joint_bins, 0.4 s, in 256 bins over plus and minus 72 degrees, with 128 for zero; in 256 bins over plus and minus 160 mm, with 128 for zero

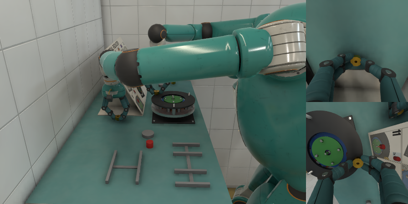R joints 89 36 -64 92 81 -95 60, 472 -33 93, 0 0 -100, 97 23 0, 17, tips 0 -18 145, 12 17 146, -12 17 147. L joints 86 41 -72 69 -93 78 67, 573 123 19, 0 -10 -100, 93 36 -4, 15, tips 0 16 144, 12 -16 146, -12 -17 146. Torso joints 462. Base. Camera 41 829 452, 43 -81 -39, -89 -46 0

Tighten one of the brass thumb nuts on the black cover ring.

125 126 132 127 125 125 218 4 128 131 127 128 125 128 128 126 127 128 128 128 128 128 128 128 0 128 128 128 128 128 128 128 128 128 128 128 128 128
